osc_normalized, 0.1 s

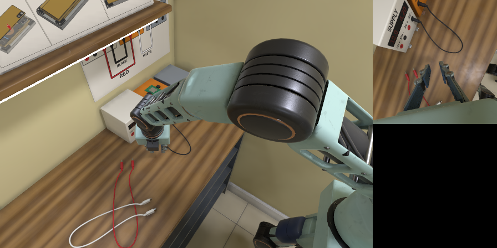R 608 -53 98, 17 -27 -95, -87 -49 -1, 29. Camera 306 336 761, 30 -60 -74, -89 -46 2

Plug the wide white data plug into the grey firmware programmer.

[-0.064, 0.148, -0.007, -0.013, -0.002, -0.170, 0.58]
